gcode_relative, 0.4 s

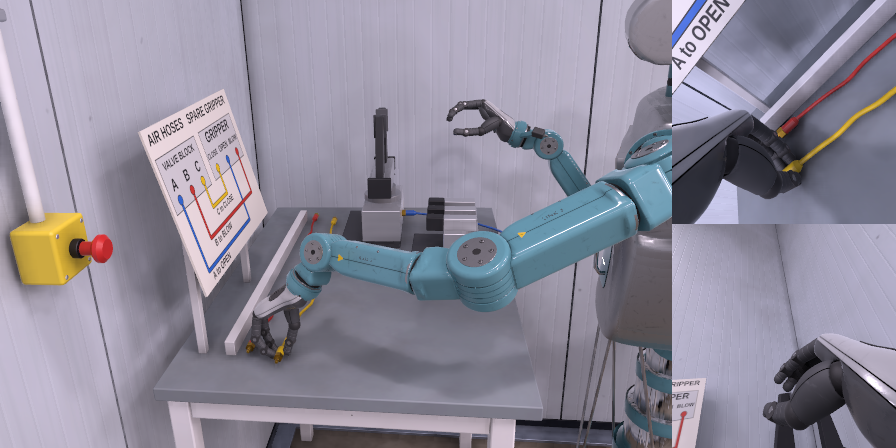R 511 -162 1204, 77 62 -16, 50 -43 75, 26, tips 15 26 125, 21 67 126, 4 67 125. L 648 430 896, -5 3 -100, -93 -36 3, 10, tips 15 -35 124, 21 -59 126, 4 -60 126. Base. Camera 54 1231 1520, 46 -81 -36, -88 -48 -5

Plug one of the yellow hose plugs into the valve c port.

T1 G91 G1 X0.0 Y0.0 Z0.0 A0.0 B0.0 C0.0 S26.2
T2 G91 G1 X-0.4 Y0.3 Z7.1 A0.2 B0.1 C-0.3 S0.0
T2 M100 (index) 0.0 1.0 -0.5
